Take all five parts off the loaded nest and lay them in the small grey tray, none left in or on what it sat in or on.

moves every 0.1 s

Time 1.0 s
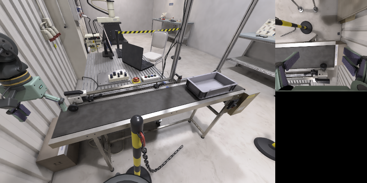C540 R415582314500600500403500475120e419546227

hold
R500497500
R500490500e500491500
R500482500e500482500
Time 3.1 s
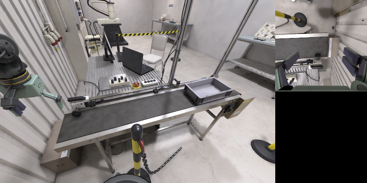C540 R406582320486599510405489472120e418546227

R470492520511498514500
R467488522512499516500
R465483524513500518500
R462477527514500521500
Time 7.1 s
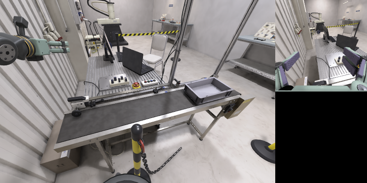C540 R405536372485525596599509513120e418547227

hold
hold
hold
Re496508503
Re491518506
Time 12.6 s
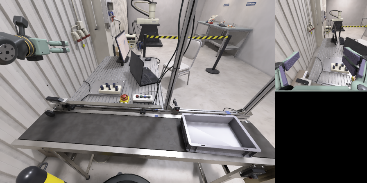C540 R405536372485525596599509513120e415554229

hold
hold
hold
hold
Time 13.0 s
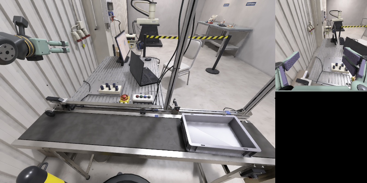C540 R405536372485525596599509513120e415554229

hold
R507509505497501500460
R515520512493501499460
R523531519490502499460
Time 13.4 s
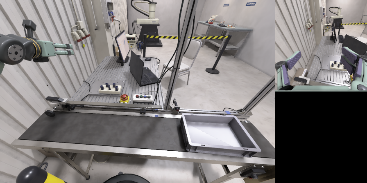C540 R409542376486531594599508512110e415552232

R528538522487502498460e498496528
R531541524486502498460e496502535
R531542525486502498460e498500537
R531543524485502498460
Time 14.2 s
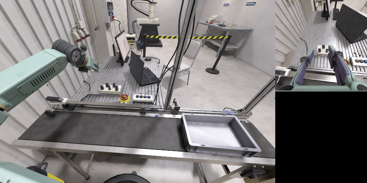C540 R435577396495567574600505502044e415554263

R531543524485502498500
R531543523486503498500
R531543523486503498500
R530543523485502499500
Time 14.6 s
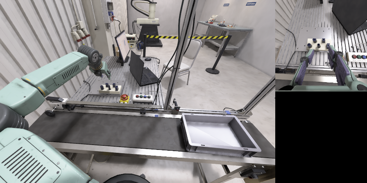C540 R448595406500581558600503497044e421556282

R530544523485502499500
R525544523488502499500
R518542521491502499500
R510533516
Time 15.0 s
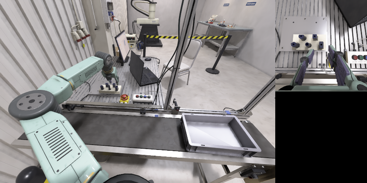C540 R458614415503590543600500494044e430562301

R505522511
R501511506
hold
hold
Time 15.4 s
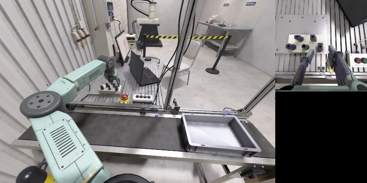C540 R458618418503590544600500494044e432565304

hold
hold
R498509503
R498519507
R499526511499500499500
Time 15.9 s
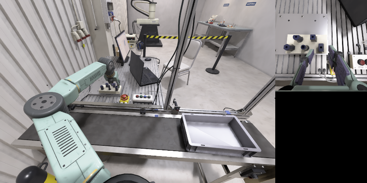C540 R458623420503590544600500494044e432567305

R500525512
R500522510
R500516507
R500509505
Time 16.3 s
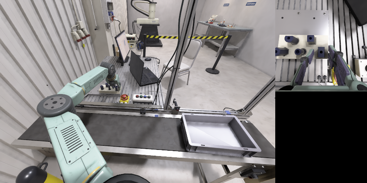C540 R457631423503590543600499494044e434573309

hold
hold
hold
R500500500500500500465
hold
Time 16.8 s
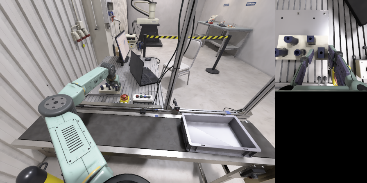C540 R458632424503590543600499494042e435573309

hold
hold
hold
hold
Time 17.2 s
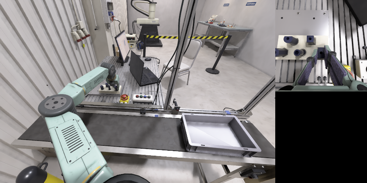C540 R458632424503590543600499494018e435573309

hold
hold
hold
hold
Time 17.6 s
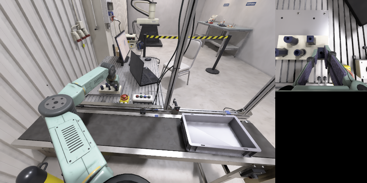C540 R458632424503590543600499494017e435573309

R500496499
R500489500
R500481500
R500475500
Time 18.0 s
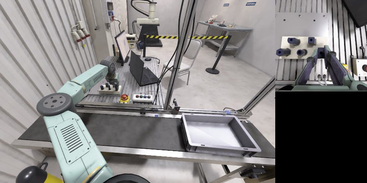C540 R458626424503590543600499494017e435572309

R502466498
R506457495
R516455489
R527462481500501499500
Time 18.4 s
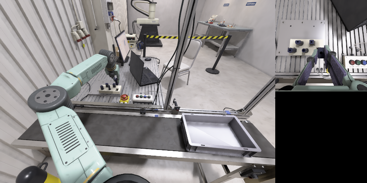C540 R462609420503590544600499494017e436563308

R537473474
R541485469
R544494466
R544497463499501499500
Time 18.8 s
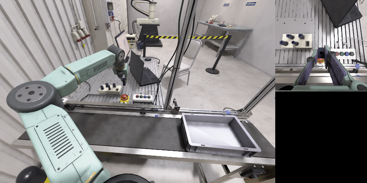C540 R480603407504590544600499493017e434555302

R543499462499501498500e495492490
R540500461e493504494
R539501460e494504495
R537502458499501499500e496498494
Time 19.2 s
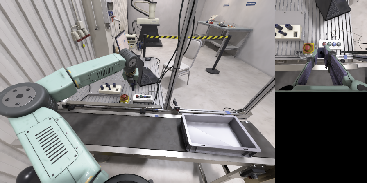C540 R496603391506590544600498492017e431554298

R537502456e496502496
R536503455e496509500
R536504458499500499500e500505503
R539504458
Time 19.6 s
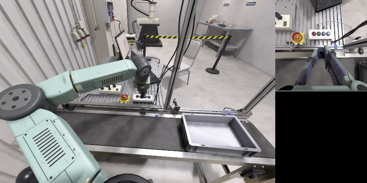C540 R512604372507590544600497492017e430554298

R541503460500501499500
R542503463e514500517
R544503466499501499500e519508526
R547503468e525501528
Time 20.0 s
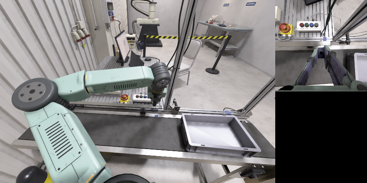C540 R529605357508590544599496491017e436554304

R549503471500501499500e533495528
R551502473500501499500e538505534
R552502477e543507535
R552502480499501498500
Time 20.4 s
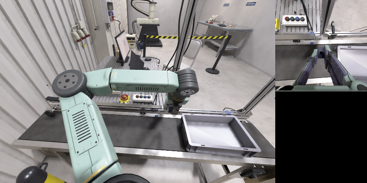C540 R551606347509590543599495490017e452554317

R554502482
R555501485e555502525
R554502487e557511524
R555502487500501499500e558507518
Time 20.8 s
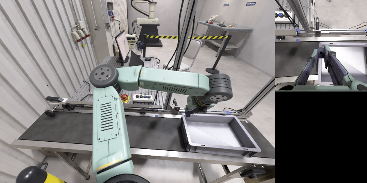C540 R574607341510590543599494489017e475554328

R554502487e556501511
R555501487501501498500
R554501488
R555501487
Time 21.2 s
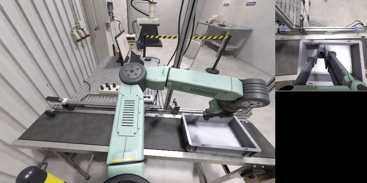C540 R597608335511590543599493489017e499554331

R554501488500501499500
R551501489
R542501491
R531501493
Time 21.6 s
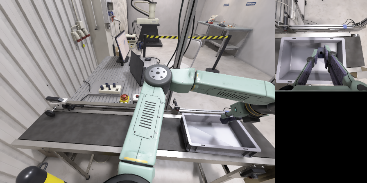C540 R616608331512590543599492488017e520555329

R519500496
hold
R502500500
R500500500500500499500
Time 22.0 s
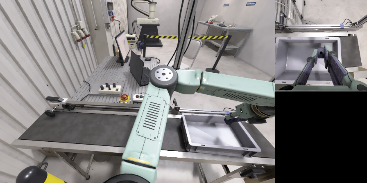C540 R620608330513589543599492488017e525555328

hold
hold
R500508503500501499500
R501518504
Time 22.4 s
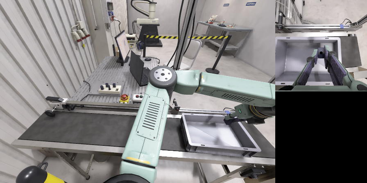C540 R620610331514589543599491487017e524556328

R502527504499500499500
R503532502
R503533500500500499500
R503532499
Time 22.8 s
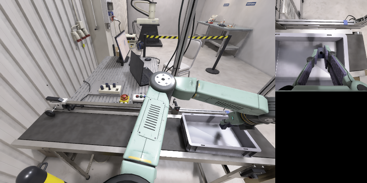C540 R621623332515589543599490488017e525562330

R503524499
R502519500
R501512500
R501508500
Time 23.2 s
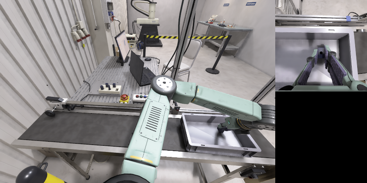C540 R622631331515589543599489488017e526566330

R500504500
R500502500
hold
hold
R500500500
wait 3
R500501500500500500527
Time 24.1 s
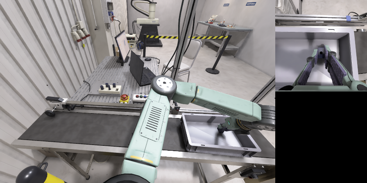C540 R622631331515589543599489487017e526567330

hold
hold
hold
hold
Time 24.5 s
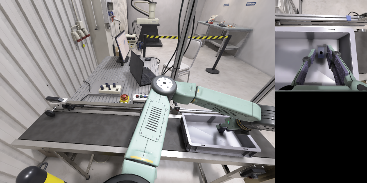C540 R622631331515589543599489487039e526567330

hold
R500495501
R498485501
R496473501
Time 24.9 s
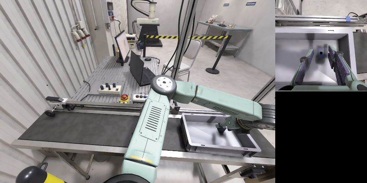C540 R621629332515589543599489487045e526565330

R493463500
R485462502
R469469506500499501500
R454479510500499502500
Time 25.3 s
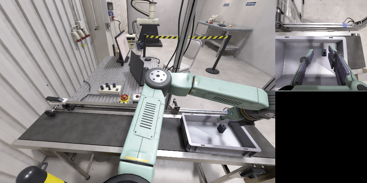C540 R614614333515589543599490488045e518558330

R446490512
R445498513
R444501513499499501500
R443502512499499502500
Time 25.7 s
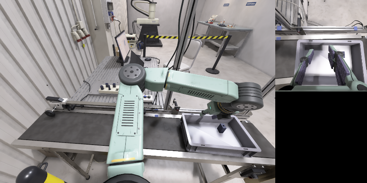C540 R592611338514589543599491488045e495555332

R442501512
R441501513500499502500
R443501513
R444501513
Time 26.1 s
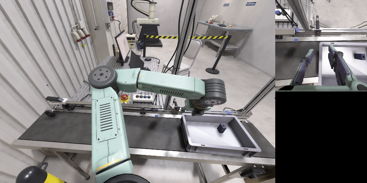C540 R567611343512589543599492489045e470556327

R444501515500499501500e445510479
R444500518500499502500e447511476
R445500522e450512473
R446499525500499502500e455512472
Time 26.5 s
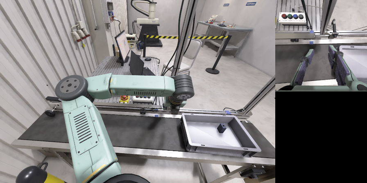C540 R544611350510590543599493490045e448561317

R448499528e461512472
R452499530
R454498533500499501500
R454497537500499502500
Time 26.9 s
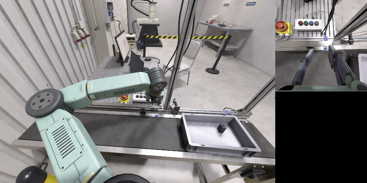C540 R523611362509590543599495491045e433566306

R457498539
R460498541500499501500
R461497543
R463497544501499501500
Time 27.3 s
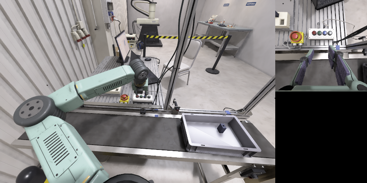C540 R506610379507590542600496491045e429568301

R461498544
R460498541501499502500
R456499538
R454500533
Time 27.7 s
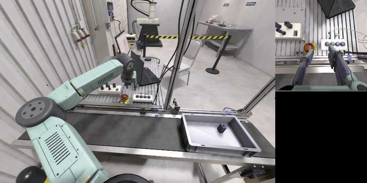C540 R489609396506590543600498492045e429570302

R450501530
R449502525501499501500
R447502522
R445503519501499502500
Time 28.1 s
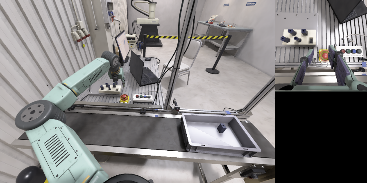C540 R467610407505590543600498493045e427572301

R444504517
R448508517
R457517519500499501500
R469524520
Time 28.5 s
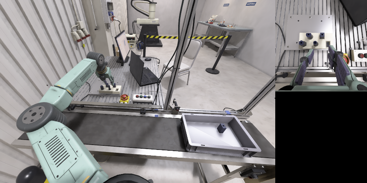C540 R445613415503590543600499494045e427575301

R484525517
R496518511
R501509505
hold
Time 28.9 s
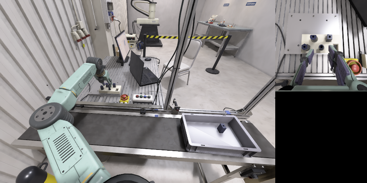C540 R441621420503590543600500494045e430579304

R501501500
hold
hold
hold
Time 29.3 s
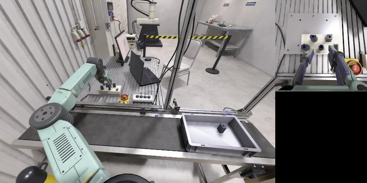C540 R441621420502590543600500494045e430579304

R501506504
R501513508
R502519510
R501520510501500500500
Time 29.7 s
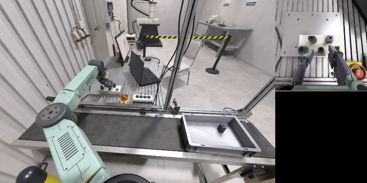C540 R442627423502590543600500494044e431581307

R501517508
R501512507
R501506504
R500502501
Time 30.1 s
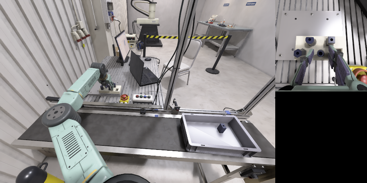C540 R442631425503590544600500494045e433584309

hold
hold
R499500500500501500463
hold
hold
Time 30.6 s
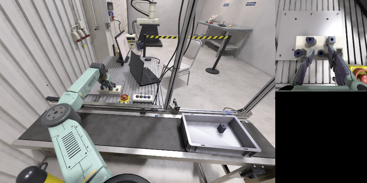C540 R442631425503590544600500493038e433584308

hold
hold
hold
hold
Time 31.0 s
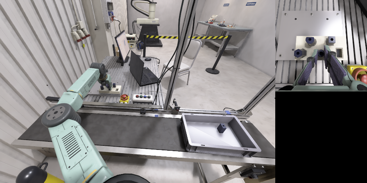C540 R442631425503590544600500493017e433584308

hold
hold
hold
R500499500
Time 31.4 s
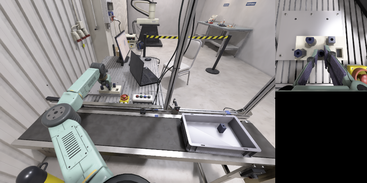C540 R442631425503590544600500493016e433584308

R500493500
R500485500
R501476500
R503470499
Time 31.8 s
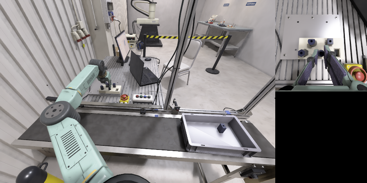C540 R442624425503590544600500493016e433581309

R509461496500500499500
R518456490
R532463483e495485492
R543475478500501499500
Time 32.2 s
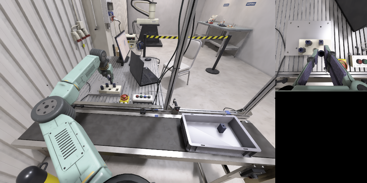C540 R452608420504590544600499493016e433573307

R550488475
R551494474499501498500
R552497472
R551497470
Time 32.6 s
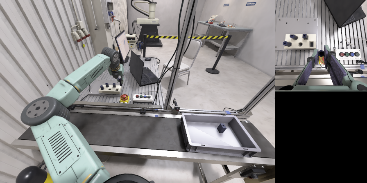C540 R473605409505590544600498492016e430571303

R550499467499501499500
R547500465499501498500
R545501462
R543501460
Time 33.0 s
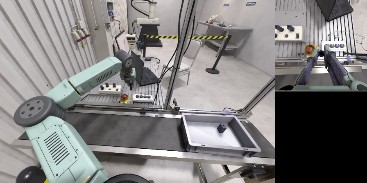C540 R492605394507589544600497492016e429568301

R541501458499501499500
R539502456499501498500
R538504456
R538504456
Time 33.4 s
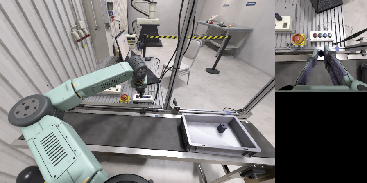C540 R509606376508589544599495491016e429566300

R540504457499501499500e508495508
R542504459499501498500e513496513
R545504463e517494518
R547504465499501499500
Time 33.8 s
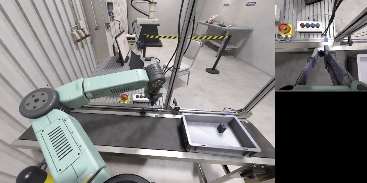C540 R527607359510589544599494490016e433563305

R550504468499501499500
R551504471
R552503475
R554503477500501498500
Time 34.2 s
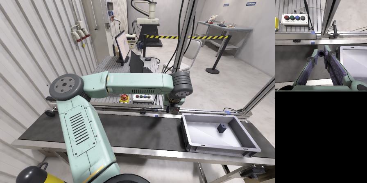C540 R548609348511590543599493490016e449557317

R556503481
R555504484
R557503486500501499500
R558503486500501498500
